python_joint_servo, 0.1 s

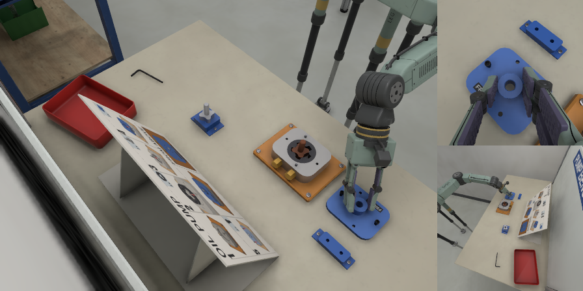R joints -89 95 87 90 -66 -69 127, 728 494 37, 41 44 -80, 73 -68 0, 35. Torso joints 618. Base. Camera 1191 578 766, -36 -45 -82, -78 63 -1
arm.servo_j([-1.553, 1.659, 1.514, 1.565, -1.160, -1.208, 2.224])
arm.gripper.move(0.035)
torso.move(0.618)
base.move(0.000, 0.000, 0.000)

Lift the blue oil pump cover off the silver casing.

arm.servo_j([-1.552, 1.659, 1.514, 1.566, -1.160, -1.208, 2.224])
arm.gripper.move(0.047)
